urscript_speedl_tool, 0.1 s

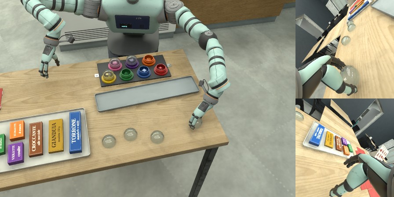R -398 890 922, 0 100 0, -43 0 -90, 72, tips 13 -3 105, 18 81 105, 3 81 105. L 249 1003 736, 0 100 0, 65 0 76, 53, tips 13 -7 105, 18 -72 105, 3 -71 105. Base. Camera 1822, 3 76 65, 100 -3 0

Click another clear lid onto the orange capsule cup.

speedl(in_tool([0.000, 0.000, 0.000, 0.00, 0.00, 0.00]), a=5) # right
rq_move(27) # right
set_thumb([0.000, 0.000, 0.000]) # right
set_index([0.000, 0.000, 0.000]) # right
set_middle([0.000, 0.000, 0.000]) # right
speedl(in_tool([0.017, 0.006, -0.120, 0.02, -0.07, 0.18]), a=5) # left
rq_move(135) # left
set_thumb([0.000, 0.000, 0.000]) # left
set_index([0.000, 0.000, 0.000]) # left
set_middle([0.000, 0.000, 0.000]) # left
set_base([0.000, 0.000, 0.00])
